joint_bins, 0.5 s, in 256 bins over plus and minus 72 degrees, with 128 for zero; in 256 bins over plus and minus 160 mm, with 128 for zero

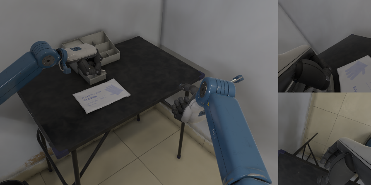R joints 62 27 -71 80 -104 55 -29, 866 39 72, 32 90 -29, 0 -31 -95, 36, tips 15 24 176, 30 84 178, 6 79 178, -17 82 173, -39 88 155. L joints -4 26 9 121 17 -56 16, 693 425 56, 43 0 -90, -89 -12 -43, 0, tips 45 -79 117, 26 -61 174, 9 -62 106, -14 -57 94, -31 -55 84. Torso joints 332. Camera 264 -392 683, 49 59 -64, 78 -63 2

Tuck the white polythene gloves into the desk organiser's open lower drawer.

128 129 128 130 127 128 129 67 128 128 128 128 128 128 128 128 128 128 128 128 128 128 128 131 130 129 133 130 120 129 0 128 128 128 128 127 128 128 128 128 128 128 128 128 128 128 129
